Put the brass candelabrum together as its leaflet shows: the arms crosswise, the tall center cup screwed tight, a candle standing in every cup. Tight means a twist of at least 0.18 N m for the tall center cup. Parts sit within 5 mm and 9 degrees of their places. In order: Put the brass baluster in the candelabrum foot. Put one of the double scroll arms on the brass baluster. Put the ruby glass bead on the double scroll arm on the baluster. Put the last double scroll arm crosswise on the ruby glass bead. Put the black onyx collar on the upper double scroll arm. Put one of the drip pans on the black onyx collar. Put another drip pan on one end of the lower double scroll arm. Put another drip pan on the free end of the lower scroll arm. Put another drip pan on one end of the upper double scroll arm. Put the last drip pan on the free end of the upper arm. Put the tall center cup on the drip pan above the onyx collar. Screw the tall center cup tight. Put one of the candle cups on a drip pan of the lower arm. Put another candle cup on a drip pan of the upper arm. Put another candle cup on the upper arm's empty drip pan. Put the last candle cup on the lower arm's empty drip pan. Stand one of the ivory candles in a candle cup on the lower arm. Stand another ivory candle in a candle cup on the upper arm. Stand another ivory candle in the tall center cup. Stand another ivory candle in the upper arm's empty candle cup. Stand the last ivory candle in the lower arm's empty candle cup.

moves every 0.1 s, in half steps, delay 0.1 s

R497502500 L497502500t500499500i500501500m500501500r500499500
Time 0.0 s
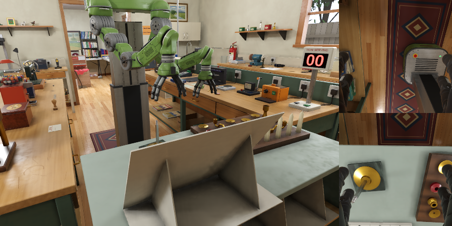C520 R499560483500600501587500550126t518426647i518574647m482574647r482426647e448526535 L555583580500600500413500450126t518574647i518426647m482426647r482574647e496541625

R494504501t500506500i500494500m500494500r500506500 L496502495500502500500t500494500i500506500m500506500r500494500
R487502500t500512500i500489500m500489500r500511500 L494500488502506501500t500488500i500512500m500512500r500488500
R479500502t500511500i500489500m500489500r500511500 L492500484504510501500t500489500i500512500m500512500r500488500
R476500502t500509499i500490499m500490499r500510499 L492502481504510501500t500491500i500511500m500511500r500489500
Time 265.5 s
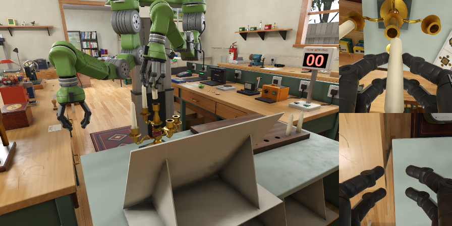C520 R412573430500600501589500546029t518477647i518522647m482522647r482478647e437532500 L482540443481597486559500419013t519514646i518485646m482494643r482507643e518504523

L502502504
hold
L501502506
L502508511
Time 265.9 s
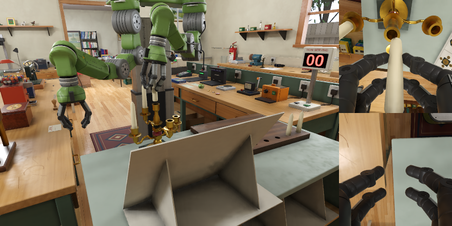C520 R412573430500600501589500546029t518477647i518522647m482522647r482478647e437532500 L483542444480597485559500419013t519514646i518485646m482494643r482507643e518505523

L505514518
L503518517
L502518511
L501518506
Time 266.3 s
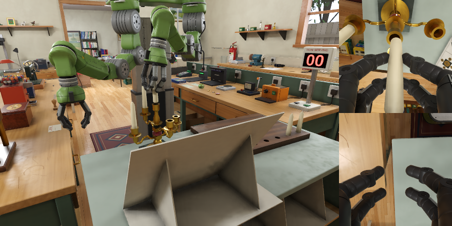C520 R412573430500600501589500546029t518477647i518522647m482522647r482478647e437532500 L483544446480597485559500419013t519514646i518485646m482494643r482507643e518508525

L501516503
L499510502
hold
hold
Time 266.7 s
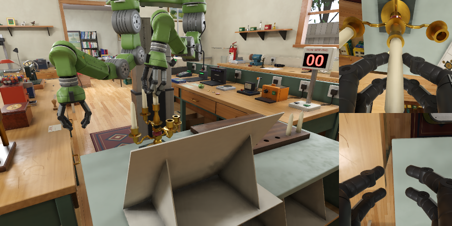C520 R412573430500600501589500546029t518477647i518522647m482522647r482478647e437532500 L483547446480597485559500419013t519514646i518485646m482494643r482507643e518509525

hold
hold
hold
L501500506
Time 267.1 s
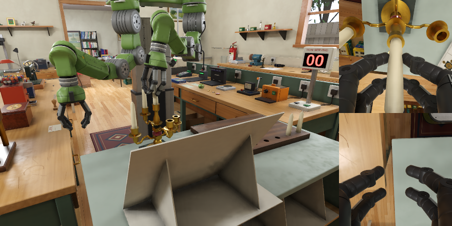C520 R412573430500600501589500546029t518477647i518522647m482522647r482478647e437532500 L483547446480597485559500419013t519514646i518485646m482494643r482507643e518509526

hold
L502500504
L502500504
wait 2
L501512503
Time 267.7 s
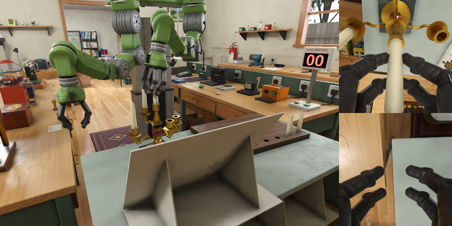C520 R412573430500600501589500546029t518477647i518522647m482522647r482478647e437532500 L483547446480597485559500419013t519514646i518485646m482494643r482507643e519509526

L501524503
L502526504
L502522504t500494498i500510497m500504499r500496499
Lt500498499i500504499m500501500r500499500
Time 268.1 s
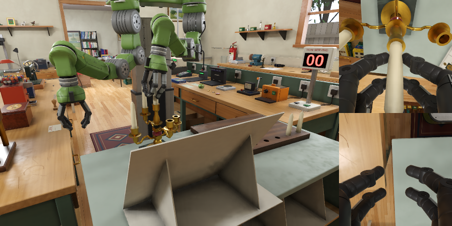C520 R412573430500600501589500546029t518477647i518522647m482522647r482478647e437532500 L483550446480597486559500419013t519514646i518485646m482494643r482507643e519511526

Lt500501500i500499500m500499500r500501500
L499504504t500501500i500498500r500501500
Lt500501500i500498500m500498500r500502500
Lt500502500i500498500m500498500r500503500
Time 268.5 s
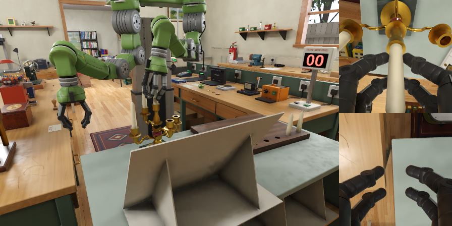C520 R412573430500600501589500546029t518477647i518522647m482522647r482478647e437532500 L483552446480597485559500419017t519516646i518484646m482493643r482508643e519512526

Lt500506500i500495500m500492501r500508501
Lt500508500i500493500m500487502r500512502
L502500504m500487502r500512502
Li500496500m500490502r500509502
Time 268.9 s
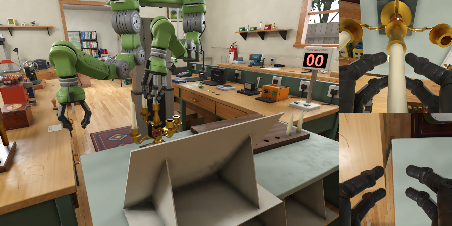C520 R412573430500600501589500546029t518477647i518522647m482522647r482478647e437532500 L483552446480597485559500419026t519522646i518479646m482486644r482515644e519512527

Lr500506501
Lt500500501m500496501r500503501
Lr500502501
hold
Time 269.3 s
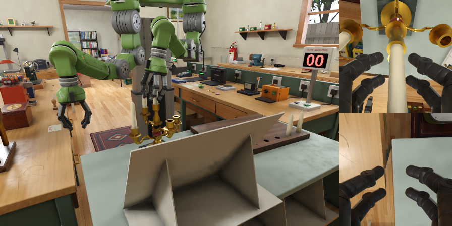C520 R412573430500600501589500546029t518477647i518522647m482522647r482478647e437532500 L483552446480597485559500419034t519525646i518475646m482476646r482524646e519512527

hold
L511496512
L523492520
L537486530
L546480536e524500526
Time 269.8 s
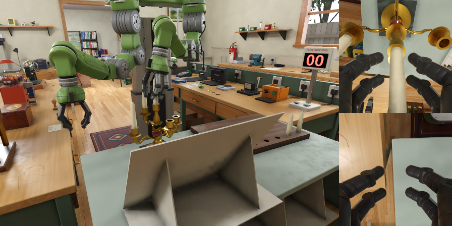C520 R412573430500600501589500546029t518477647i518522647m482522647r482478647e437532500 L485551448480597485559500419033t519525647i518475646m482475646r482525647e520513528

L551476539e525502527
Re499494497 L553480539e523508523
Re499492497 L556490528503498499500e523510513
L562500516503496499500
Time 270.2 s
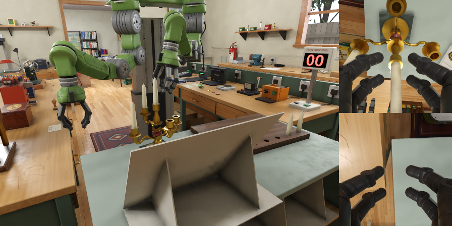C520 R412573430500600501589500546029t518477647i518522647m482522647r482478647e437532500 L495546455480597485559499419033t519525647i518475646m482475646r482525647e525515535

L581506509503494499500
L600508510500492500500
L609510511500490500500
L612510513500490500500
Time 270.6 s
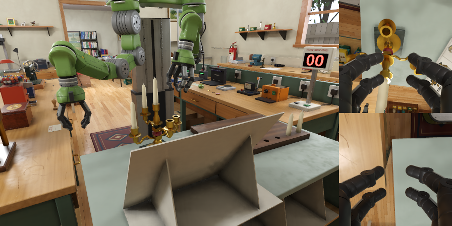C520 R412573430500600501589500546029t518477647i518522647m482522647r482478647e437532500 L512546458480597484562500422033t519525647i518475646m482475646r482525647e531517538

L610510512501490498500
L609514511501490498500
L610516509501490498500
L611516511501490498500
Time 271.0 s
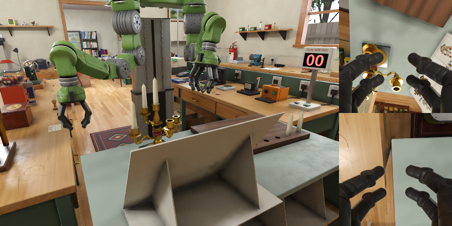C520 R412573430500600501589500546029t518477647i518522647m482522647r482478647e437532500 L536548460481597483568500427033t519525647i518475646m482475646r482525647e539518541

L611516511498490499500
L610520512498490499500
L609520514499490497500
L607524513501490498500
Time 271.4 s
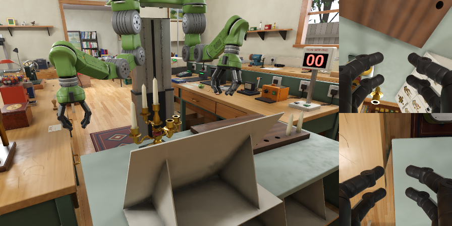C520 R412573430500600501589500546029t518477647i518522647m482522647r482478647e437532500 L559552461482597482573501432033t519525647i518475646m482475646r482525647e547519541

L609526511501490498500
L611528511498488499500
L609530511498488499500
L606532512499490497500
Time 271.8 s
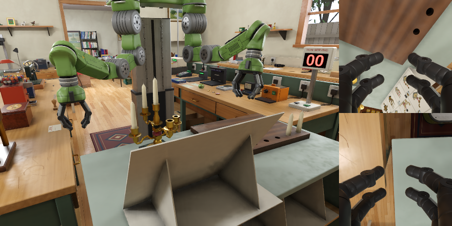C520 R412573430500600501589500546029t518477647i518522647m482522647r482478647e437532500 L583557463484597481578501437033t519525647i518475646m482475646r482525647e556520539

L606532512499490497500
L605534509499490497500
L605534509499490497500
L605534506497490498500
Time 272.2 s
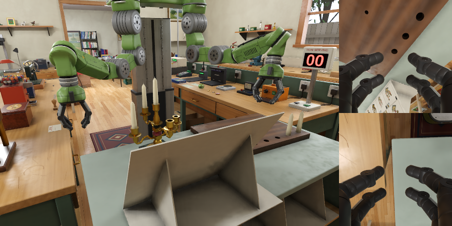C520 R412573430500600501589500546029t518477647i518522647m482522647r482478647e437532500 L605564465485597481582501443033t519525647i518475646m482475646r482525647e567521536

L602536507497490498500
L596534508499490497500
L575528507499490497500
L550518505
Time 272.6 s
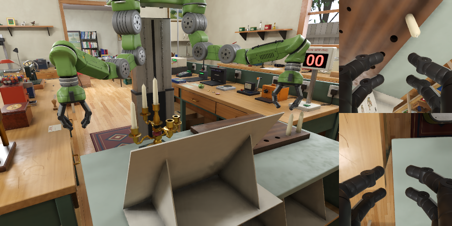C520 R412573430500600501589500546029t518477647i518522647m482522647r482478647e437532500 L627571466486597480586502449033t519525647i518475646m482475646r482525647e580519533

L525510502
hold
L497500501499498497500
hold
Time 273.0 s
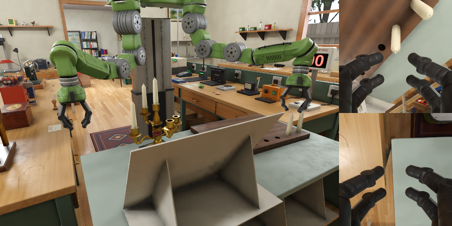C520 R413573430500600501589500546029t518477647i518522647m482522647r482478647e437532500 L635573467487597479587501451033t519525647i518475646m482475646r482525647e585518532

hold
L500502500
hold
L499512502
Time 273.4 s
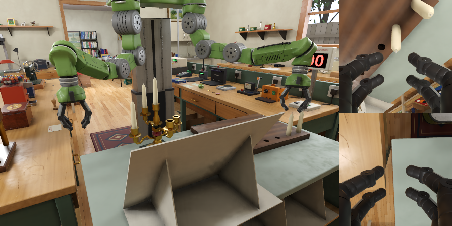C520 R412573430500600501589500546029t518477647i518522647m482522647r482478647e437532500 L634573467488597479587500452033t519525647i518475646m482475646r482525647e584518532

L500532500
L500550500
L501558503
L499564504
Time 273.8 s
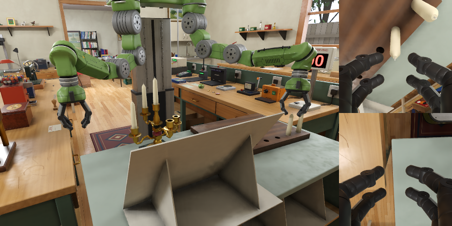C520 R412573430500600501589500546029t518477647i518522647m482522647r482478647e437532500 L635579466488597479587501452033t519525647i518475646m482475646r482525647e585520531

L499564504
L501560503
L499554502
L499540502
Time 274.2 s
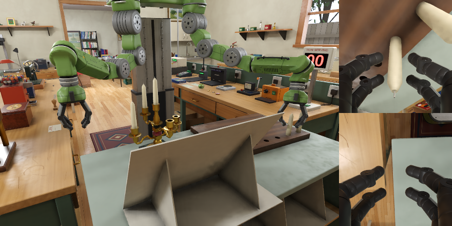C520 R412573430500600501589500546029t518477647i518522647m482522647r482478647e437532500 L635593467488597479587501451033t519525647i518475646m482475646r482525647e585524531

L499518502
hold
hold
Lt500494500i500505500m500505500r500494500
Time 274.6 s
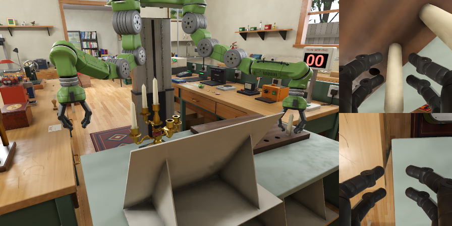C520 R412573430500600501589500546029t518477647i518522647m482522647r482478647e437532500 L635598467488597479587500452033t519525647i518475646m482475646r482525647e585525531

Lt500488500i500511500m500511500r500489500
Lt500488500i500511500m500511500r500488500
Lt500494500i500510500m500510500r500494500
Lt500499500i500500499m500505500r500495500
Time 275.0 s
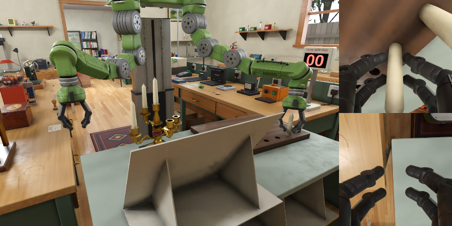C520 R412573430500600501589500546029t518477647i518522647m482522647r482478647e437532500 L635597467488597479587500452016t519515647i518483647m482483647r482516647e585525531

Lt500496498i500504498m500502499r500497498
Lt500491496i500509496m500506497r500491496
Lt500488495i500516494m500511494r500487494
Li500517493m500511495
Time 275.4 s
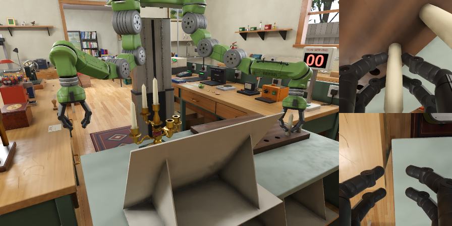C520 R412573430500600501589500546029t518477647i518522647m482522647r482478647e437532500 L635598467488597479587500452015t519514647i518483647m482489645r482510645e585525531

Li500517494m500507497
L499490502
L499468502t500489496
L499454502
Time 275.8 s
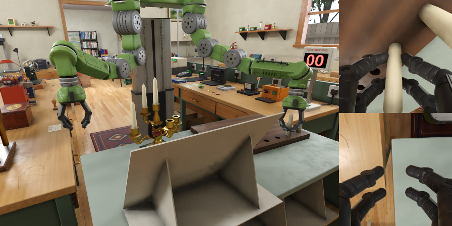C520 R412573430500600501589500546029t518477647i518522647m482522647r482478647e437532500 L635597467488597479587500452013t519513646i518484646m482493643r482505643e585525531

L499452502
L497466501
L499484502
hold
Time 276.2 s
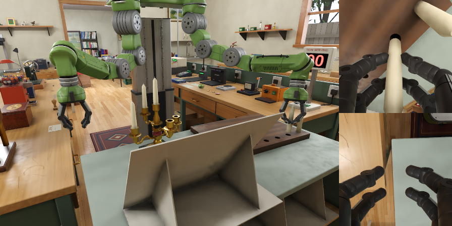C520 R412573430500600501589500546029t518477647i518522647m482522647r482478647e437532500 L634588467489597479588500452013t519513647i518484647m482493643r482505643e584523532

hold
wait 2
L499500502
L497500501
hold
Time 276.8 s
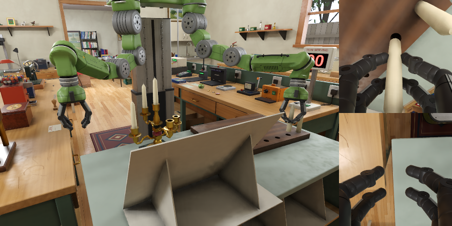C520 R412573430500600501589500546029t518477647i518522647m482522647r482478647e437532500 L634587467488597479587500452013t519513647i518484647m482493643r482505643e584523532

hold
hold
L476492493
L450484485
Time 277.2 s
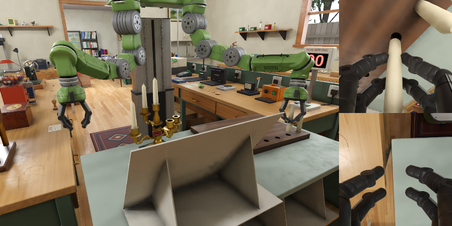C520 R412573430500600501589500546029t518477647i518522647m482522647r482478647e437532500 L634587466488597479588500452013t519513647i518484647m482493643r482505643e584523532

L423478479
L404474473
L395472472
L395472472499498502500
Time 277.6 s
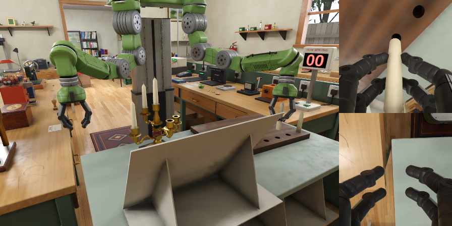C520 R412573430500600501589500546029t518477647i518522647m482522647r482478647e437532500 L617582461489597479588499452013t519513647i518484647m482493643r482505643e574527533

L399470470
L402468467
L402468467502500501500
L398468469
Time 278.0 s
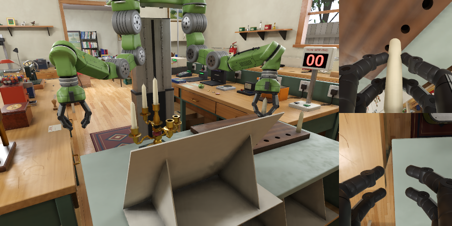C520 R412573430500600501589500546029t518477647i518522647m482522647r482478647e437532500 L595575454489597478588499453013t519513647i518484647m482493643r482505643e563528533

L395468469
L393468468501498503500
L395470469
L397472471
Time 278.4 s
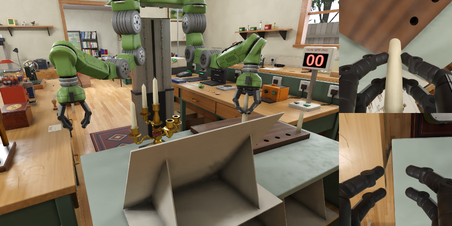C520 R412573430500600501589500546029t518477647i518522647m482522647r482478647e437532500 L573568447489597478589499454013t519513647i518484647m482493643r482505643e554526531

L401470471
L402466470
L403464468
L403464468499498502500
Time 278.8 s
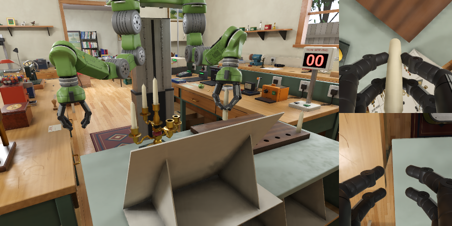C520 R412573430500600501589500546029t518477647i518522647m482522647r482478647e437532500 L551561440489597479589500454013t519513647i518484647m482493643r482505643e545522528

L403464468
L404466471
L401468471
L398468469
